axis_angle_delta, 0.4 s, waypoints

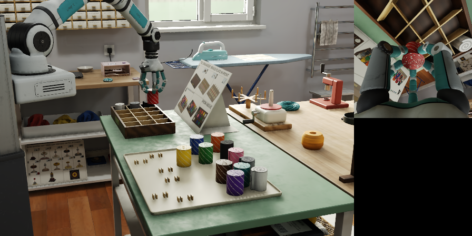R 670 207 959, 0 -1 -100, 39 92 -1, 47, tips 0 -32 146, 29 -10 146, 18 25 146, -19 26 146, -31 -10 146. Base. Camera -382 -1441 1396, 56 78 -28, 81 -59 -1

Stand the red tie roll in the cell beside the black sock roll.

position: 1.9 4.8 -3.2; rotation: 0.03 0.03 1.00 5.3; gripper: 3.3; thumb: 0.0 1.0 -0.4; index: -1.5 0.5 -0.6; middle: -0.8 -1.0 -0.5; ring: 0.8 -1.2 -0.6; little: 1.5 0.3 -0.6
base: 0.0 0.0 0.0
